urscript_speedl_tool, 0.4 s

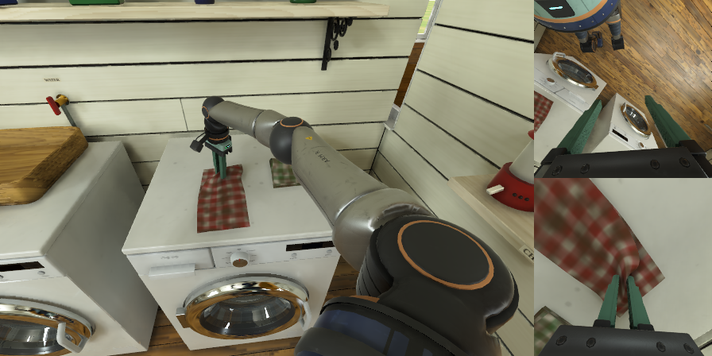R -154 478 611, -7 100 6, -77 -9 63, 14. L -357 180 -6, 0 100 0, -63 0 -78, 80. Camera 1362, 0 63 77, 100 0 0

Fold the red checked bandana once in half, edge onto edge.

speedl(in_tool([0.000, 0.005, -0.089, -0.01, 0.00, 0.00]), a=5) # right
rq_move(236) # right
speedl(in_tool([0.000, 0.000, 0.000, 0.00, 0.00, 0.00]), a=5) # left
rq_move(0) # left
